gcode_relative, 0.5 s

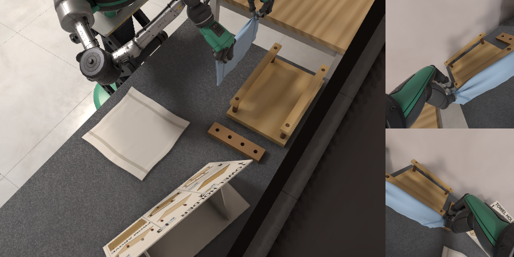R 561 -97 235, 3 0 -100, 100 0 3, 0, tips 15 35 125, 24 49 125, 7 51 127, -10 43 56, -22 42 51. L 562 136 232, 2 0 -100, -100 0 -2, 2, tips 16 -29 124, 23 -46 124, 6 -46 125, -10 -43 56, -22 -42 51. Base. Camera 924 -774 1077, -30 42 -86, 82 57 0

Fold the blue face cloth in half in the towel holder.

T1 G91 G1 X20.0 Y7.0 Z3.1 A0.0 B0.0 C0.0 S0.0
T2 G91 G1 X19.0 Y7.7 Z4.5 A0.0 B0.0 C0.0 S0.0
